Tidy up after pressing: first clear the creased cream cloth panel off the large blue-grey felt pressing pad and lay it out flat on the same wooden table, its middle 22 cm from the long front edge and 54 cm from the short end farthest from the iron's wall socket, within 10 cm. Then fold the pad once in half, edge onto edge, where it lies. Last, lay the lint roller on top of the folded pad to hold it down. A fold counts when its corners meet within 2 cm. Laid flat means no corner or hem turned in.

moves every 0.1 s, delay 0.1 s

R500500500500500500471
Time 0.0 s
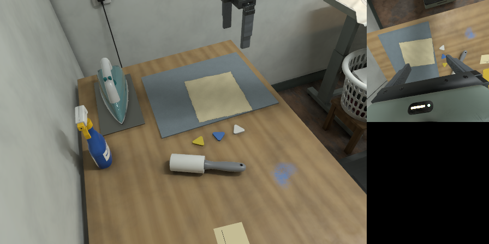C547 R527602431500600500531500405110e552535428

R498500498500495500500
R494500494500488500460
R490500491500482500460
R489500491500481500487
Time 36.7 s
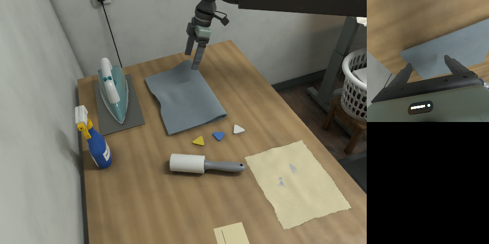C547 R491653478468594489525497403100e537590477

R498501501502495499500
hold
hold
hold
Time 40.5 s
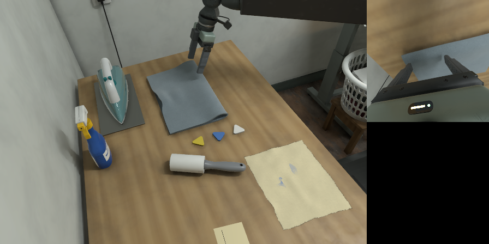C547 R496657481470595490530500405100e539592479

hold
hold
hold
hold
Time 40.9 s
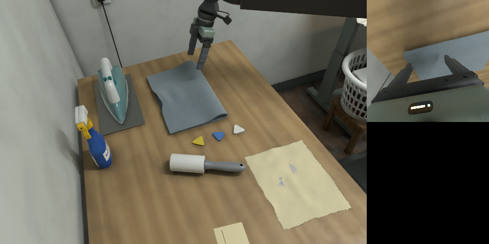C547 R496655481470595490530500405100e539591479

R499500489500501499500
R499500477500503499503
R498501462499504498500
R498501453499505497496
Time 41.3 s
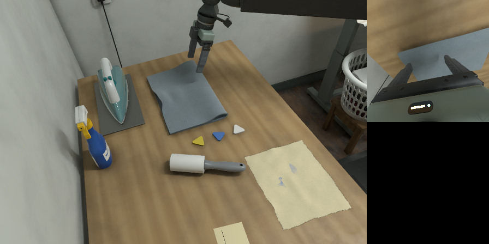C547 R495655472471595491527499404100e538591471

R497501447499506497500
R497501446499507497491
R497501446499506497500
R497501446499506497500
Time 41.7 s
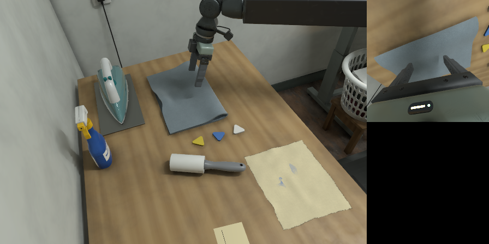C547 R495656453474596492519497402094e537591455

R497501447499506497500
R497501447499506497497
R497501446499506498500
R497500447499506498500
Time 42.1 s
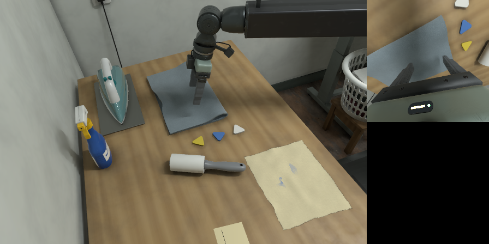C547 R494656431478597494510496401091e534591435

R497501447499506497500
R497501447499506497497
R497501447499506498500
R497500447500506498500
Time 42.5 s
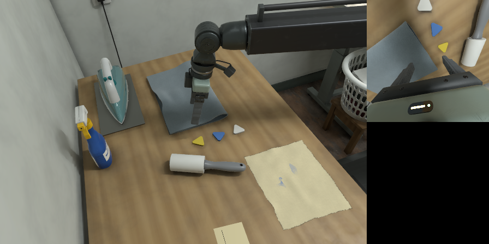C547 R493657406481598495500495400088e531591410

R497501446500506497500
R497501447499506497500
R497500449499506498500
R498500453499505498500
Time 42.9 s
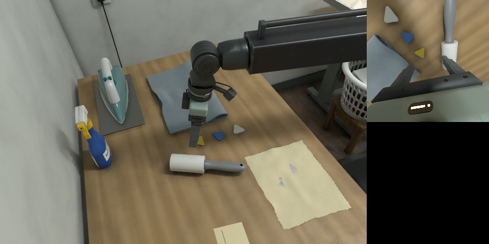C547 R492657386484599497491495400088e529591394

R498500459500504498500
R498500467500504499500
R499500476499503499500
R499500485
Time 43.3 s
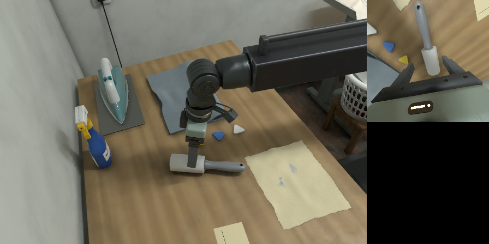C547 R492658369486599498484495401088e526591376

hold
R500500497500500500500
hold
hold
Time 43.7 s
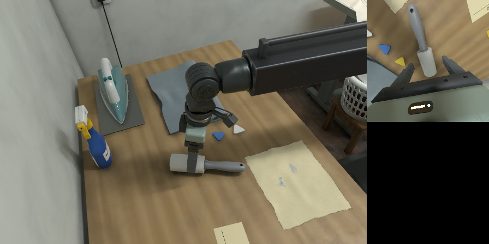C547 R492658367486599497484495401088e526591374

R500502500
R500508500e500509500
R500517500e500516500
R500524500e499522500
